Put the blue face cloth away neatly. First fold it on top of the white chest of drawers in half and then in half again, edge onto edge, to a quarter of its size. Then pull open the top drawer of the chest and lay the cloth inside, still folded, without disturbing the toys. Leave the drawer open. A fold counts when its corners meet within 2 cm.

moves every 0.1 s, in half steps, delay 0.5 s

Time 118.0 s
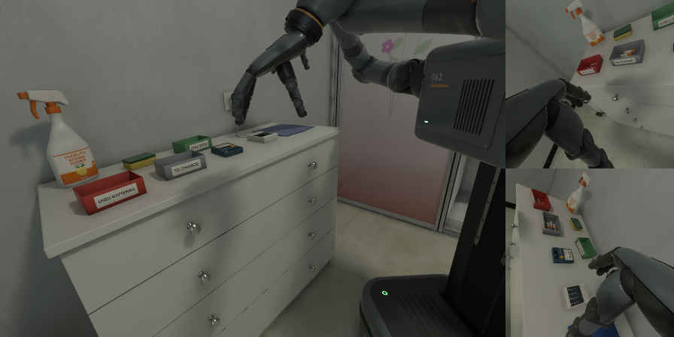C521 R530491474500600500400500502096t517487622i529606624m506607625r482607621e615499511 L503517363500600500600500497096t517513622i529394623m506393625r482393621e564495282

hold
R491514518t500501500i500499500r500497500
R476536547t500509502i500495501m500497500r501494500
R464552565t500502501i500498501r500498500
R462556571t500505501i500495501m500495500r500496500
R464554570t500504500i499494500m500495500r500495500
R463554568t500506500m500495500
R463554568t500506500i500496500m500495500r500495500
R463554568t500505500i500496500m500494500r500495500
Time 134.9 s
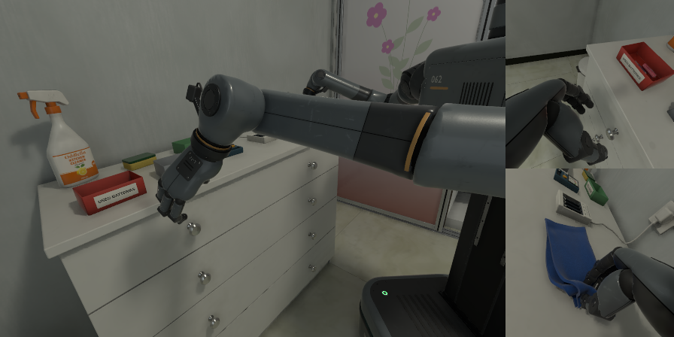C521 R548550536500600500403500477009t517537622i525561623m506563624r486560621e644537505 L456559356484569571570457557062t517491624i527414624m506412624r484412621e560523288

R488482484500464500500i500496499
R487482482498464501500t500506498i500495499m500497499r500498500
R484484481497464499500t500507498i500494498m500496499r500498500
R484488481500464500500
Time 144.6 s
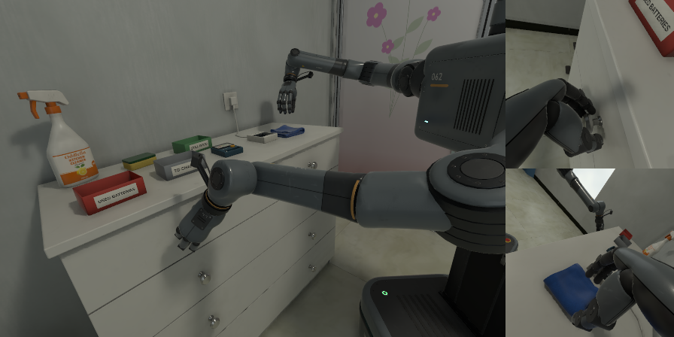C521 R536534523496600491456490411060t517509624i527585625m506585625r484585621e622504512 L451585374477561575563450560035t517476624i526427625m506421625r486435621e556537306

Lt500496500r500505500
Lt500496500r500505500
Lt500496500r500505500
Lt500495498i500505499m500503499r499486500
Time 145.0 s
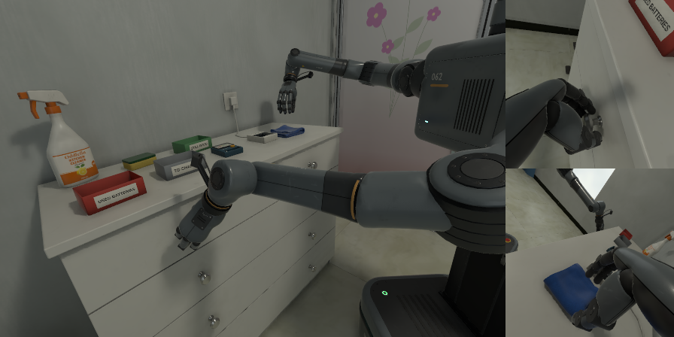C521 R536534523496600491456490411060t517509624i527585625m506585625r484585621e622504512 L451585374477561575563450560031t517472624i526427625m506421625r486440621e556537306

Lt501486495i499510498m500506499
Lt502477490i499516496m500509498
L501500497t503474489i499516496m500510498
L506500493t504472487i499515495m500511497
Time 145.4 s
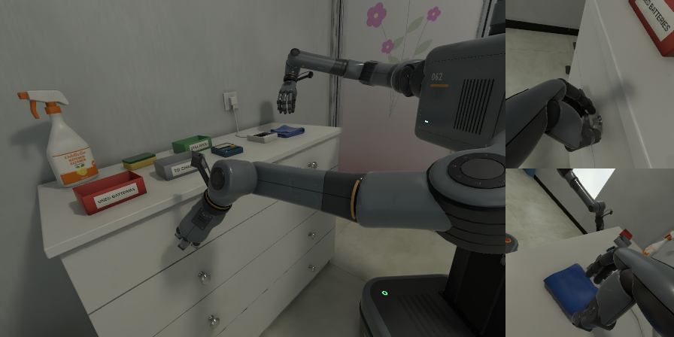C521 R536534523496600491456490411060t517509624i527585625m506585625r484585621e622504512 L451585374477561576563450560028t517468624i526427625m506421625r487446621e556537306

L511500486t505470486i499516495m500513497
R502498499 L521502475t505470485
R503496496 L532502461t505470486i499517495m500514497r500501500
L547502445t504469485i499518494m500513497
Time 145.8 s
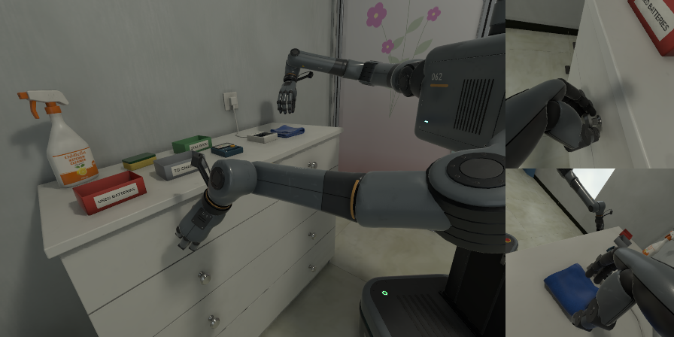C521 R536534523496600491456490411060t517509624i527585625m506585625r484585621e622504512 L451585375477561576563450560022t516465622i525432624m506422625r485431621e556537307

L557502434e540500426
L562502429
R500500500 L561504427
L561504427
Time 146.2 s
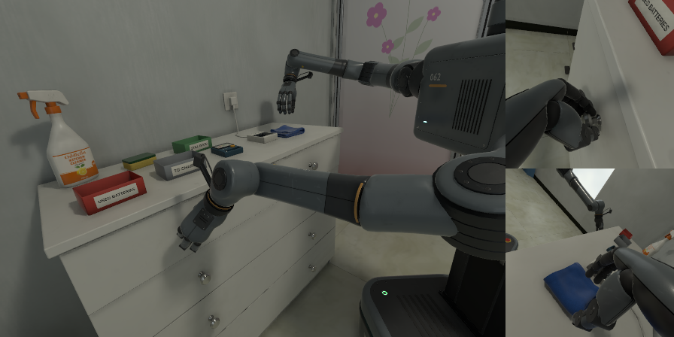C521 R535534524496600491456490411060t517509624i527585625m506585625r484585621e623504512 L453585372477561576564451559021t517464622i526431624m506421625r485431621e558538302

R501502497500504500500 L565504426
R493514477504516498500 L567504422e566474429
R487530453508528494500 L568504419
R484536446510534493500e541512498 L567504422
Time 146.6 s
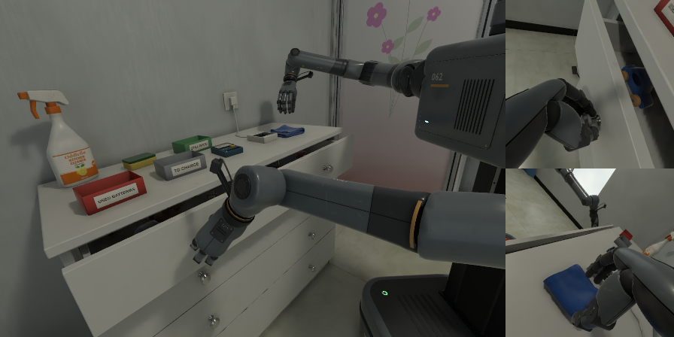C521 R535534523496600491456490411060t517509624i527585625m506585625r484585621e622504512 L466585359477561576563450560021t516464622i525433623m506421625r485432621e568538286

R482538447509534496500e535510499 L563506426
R485538458507526497500e523508498 L555506434t506469485i499515496m500514497
R491536471504516498500e515508500 L549506440e553460466
R495534485502508499500e509510500 L542506449
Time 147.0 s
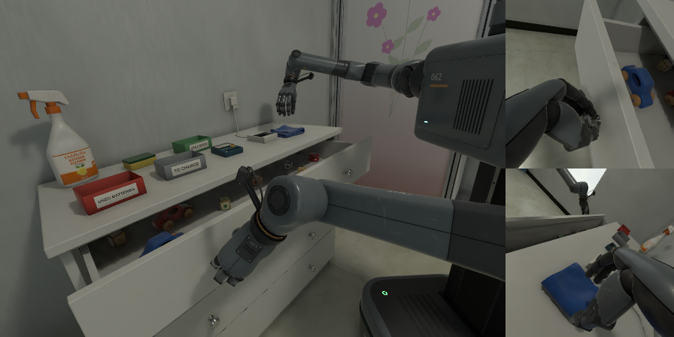C521 R533539517498600495443495418060t517509624i527585625m506585625r484585621e626506512 L482585342477561576563450559020t516464622i525433623m506421625r486432621e582534271

R497532493e504504500 L533506458
R498536496e503510501 L523506469
R499532498e503508501 L514506478
R499520498t500499500e504502500 L507506486e505496497
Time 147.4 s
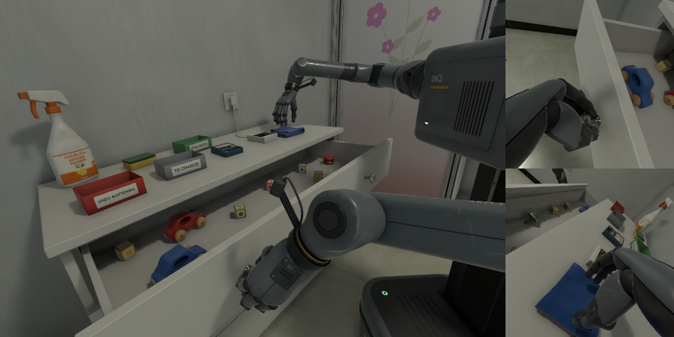C521 R531547509500600500430500429060t517509624i527585625m506585625r484585621e632507512 L494584330477561576563450559020t516464622i525434624m506421625r486432621e595526262

Ri500501500m500501500
Rm500501500
Rr500501500 Lt507468484
R501510502
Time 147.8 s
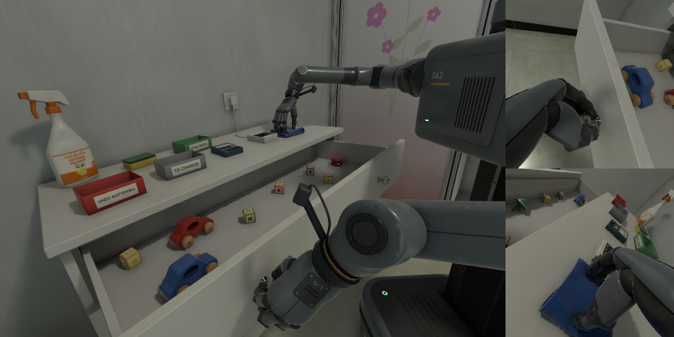C521 R531553509500600500429500429059t517509624i527585625m506585625r484585621e632508512 L498584325477561576564450559020t516464622i525434624m506421625r486432621e600519259

Rt500502500i500497500m500498500r500498500 Lt506471486i499513496m500512497
Rt500501500i500499500m500499500r501494500 Lt505477490i499509497m500510497
Rt500506500i500496500m500498500 Lt505481493i499507498m500509498
Rt500511499i500494500m500497500 Lt504484494i500505498m500508498
Rt501512499i499493500m500496500r500497500 Lt503489496i500504499m500506499
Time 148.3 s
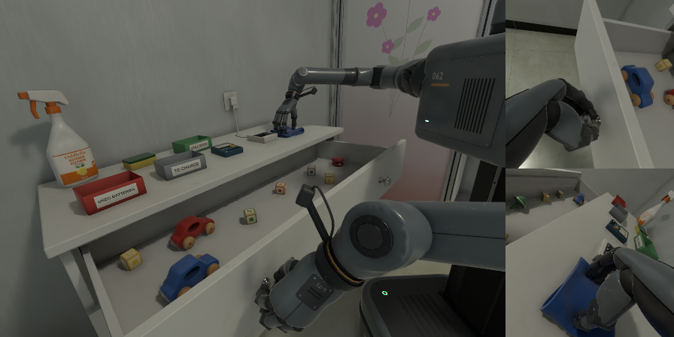C521 R531553509499600500430499429060t517508624i527585625m506585624r484585621e632509512 L498584325477561576564450559020t517464622i525434624m506421625r486432621e601520259

Rt501511499i499492500m500495500r500496500 Lt501496499i500501500m500502500
Rt501509499i499492499m500494500r501494500 Lt499500500i500500501m500499500r500499500
Rt500508499i499492499m500494500r501494500 Lt500501500i500499500m500498500r500498500
Rt500507499i499493499m500495500r501494500 Li500498500m500498500r500497500
R503508501i500494500m500496500r500495500 Lt500501500i500497500m500497500r500497500
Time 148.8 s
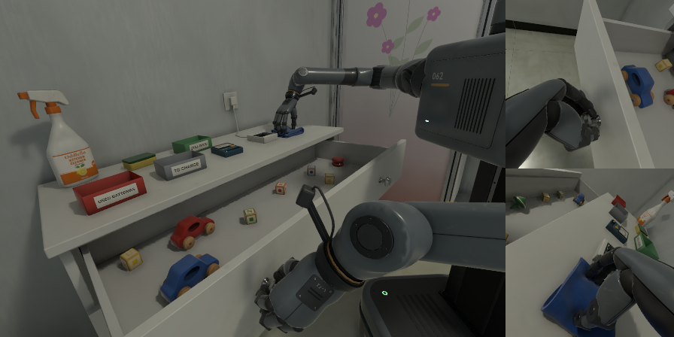C521 R530553509499600500430499429049t517516623i527581625m506582624r484580621e632509512 L498585325477561576564450559022t517465623i525433624m506421625r486432621e601520259

Rt500501500i500496500r500495500 Lt500502500i500496500m500496500r500496500
Rt500499501m500498501r500496500 Li500496500m500498500
Rt500498501i500499500r500496500 Lt500502499i500497499m500501500
R501508502t500498501 Lm500504500
